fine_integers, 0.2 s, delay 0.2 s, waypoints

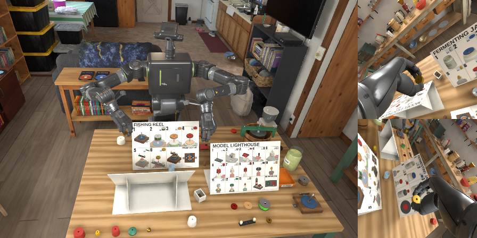R 497 -281 348, 1 1 -100, 67 75 2, 18, tips 15 29 124, 24 60 125, 6 63 126, -10 43 56, -22 42 51. L 573 118 354, 1 1 -100, -100 -5 -1, 19, tips 15 -29 124, 23 -63 125, 6 -62 125, -10 -43 56, -22 -42 51. Base. Camera 1506 -185 1161, -80 14 -58, 13 99 6
49705,-28149,34784,11184,29325,264,1787,1503,2859,12442,2373,5970,12549,616,6320,12578,-992,4297,5612,-2196,4218,5076,57304,11833,35430,-22669,21519,-73,1910,1511,-2853,12400,2333,-6304,12494,590,-6221,12500,-1035,-4285,5586,-2209,-4188,5095,0,0,0

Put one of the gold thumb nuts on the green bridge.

49571,-27923,34923,11340,29250,268,295,1504,4353,12041,2283,5499,12380,556,5432,12217,-1014,4239,5599,-2146,4178,5109,57245,12100,35498,-22769,21431,-150,477,1591,-4126,12047,2249,-5701,12293,597,-5650,12263,-1048,-4321,5580,-2152,-4146,5130,-2705,7033,27
